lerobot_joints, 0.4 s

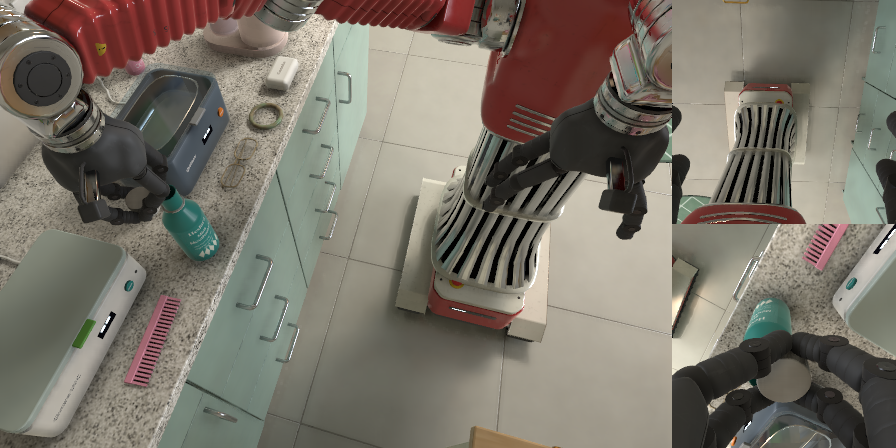R joints -39 140 37 34 -58 106 -141, 573 -585 210, -8 -5 -100, 55 -84 0, 0, tips 21 -2 143, 18 11 145, -18 11 145, -18 -11 145. L joints 122 -2 -70 73 -74 113 -8, 463 -89 229, 0 0 -100, 0 -100 0, 126, tips 18 74 147, 18 -74 147, -18 -74 147, -18 74 147. Torso joints 277. Camera 788 -248 661, -47 -17 -87, -27 96 -4
{"right_j1.pos": -38.8, "right_j2.pos": 139.6, "right_j3.pos": 36.7, "right_j4.pos": 33.7, "right_j5.pos": -58.5, "right_j6.pos": 105.8, "right_j7.pos": -141.1, "right_grip.pos": 0, "right_thumb_x.pos": 20.9, "right_thumb_y.pos": -1.5, "right_thumb_z.pos": 143.2, "right_index_x.pos": 18.4, "right_index_y.pos": 10.8, "right_index_z.pos": 145.3, "right_middle_x.pos": -18.4, "right_middle_y.pos": 10.8, "right_middle_z.pos": 145.2, "right_ring_x.pos": -18.4, "right_ring_y.pos": -11.4, "right_ring_z.pos": 145.4, "left_j1.pos": 121.7, "left_j2.pos": -2.1, "left_j3.pos": -70.3, "left_j4.pos": 72.9, "left_j5.pos": -73.7, "left_j6.pos": 113.3, "left_j7.pos": -7.9, "left_grip.pos": 100, "left_thumb_x.pos": 18.4, "left_thumb_y.pos": 74.0, "left_thumb_z.pos": 146.6, "left_index_x.pos": 18.4, "left_index_y.pos": -74.1, "left_index_z.pos": 146.5, "left_middle_x.pos": -18.4, "left_middle_y.pos": -74.1, "left_middle_z.pos": 146.5, "left_ring_x.pos": -18.4, "left_ring_y.pos": 74.1, "left_ring_z.pos": 146.5, "t1.pos": 277.4}

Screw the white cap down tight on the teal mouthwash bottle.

{"right_j1.pos": -32.9, "right_j2.pos": 135.0, "right_j3.pos": 38.1, "right_j4.pos": 44.0, "right_j5.pos": -62.7, "right_j6.pos": 105.1, "right_j7.pos": -148.7, "right_grip.pos": 0, "right_thumb_x.pos": 17.9, "right_thumb_y.pos": 12.6, "right_thumb_z.pos": 134.7, "right_index_x.pos": 18.4, "right_index_y.pos": -18.8, "right_index_z.pos": 128.0, "right_middle_x.pos": -18.4, "right_middle_y.pos": -17.9, "right_middle_z.pos": 128.9, "right_ring_x.pos": -18.4, "right_ring_y.pos": 18.2, "right_ring_z.pos": 128.8, "left_j1.pos": 121.7, "left_j2.pos": -2.1, "left_j3.pos": -70.3, "left_j4.pos": 72.9, "left_j5.pos": -73.7, "left_j6.pos": 113.3, "left_j7.pos": -7.9, "left_grip.pos": 100, "left_thumb_x.pos": 18.4, "left_thumb_y.pos": 74.0, "left_thumb_z.pos": 146.6, "left_index_x.pos": 18.4, "left_index_y.pos": -74.1, "left_index_z.pos": 146.5, "left_middle_x.pos": -18.4, "left_middle_y.pos": -74.1, "left_middle_z.pos": 146.5, "left_ring_x.pos": -18.4, "left_ring_y.pos": 74.1, "left_ring_z.pos": 146.5, "t1.pos": 276.9}
